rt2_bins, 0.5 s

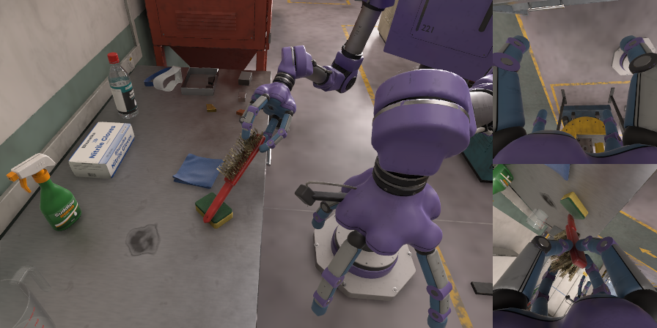R 625 -226 164, 81 24 -54, -24 97 6, 30, tips 0 -19 179, 17 -1 178, 0 30 182, -58 -1 180. L 788 199 252, -2 8 -100, -13 -99 -8, 195, tips 0 110 179, 110 0 179, 0 -110 179, -110 0 179. Camera 1112 256 702, -51 -54 -67, -73 68 1

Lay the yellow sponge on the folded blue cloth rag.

0 123 131 152 130 114 123 236 128 125 130 131 129 130 129 130 130 125 128 129 128 128 128 128 128 128 0 128 128 128 128 128 128 128 128 128 128 128 128
